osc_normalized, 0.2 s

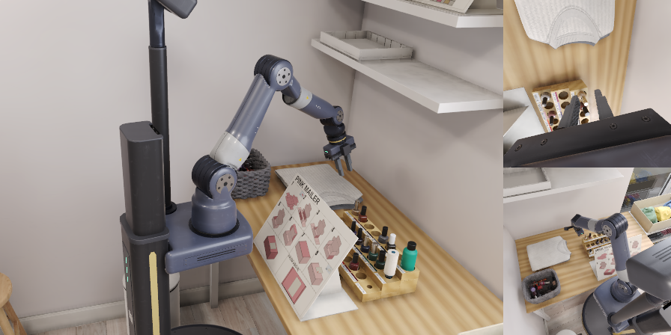R 608 53 228, 30 -16 -94, 95 9 29, 30. Base. Camera -482 -1271 1034, 42 80 -44, 89 -45 4

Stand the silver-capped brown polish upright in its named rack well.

[-0.048, 0.279, 0.048, 0.129, -0.024, -0.028, 0.50, 0.000, 0.000, 0.000]
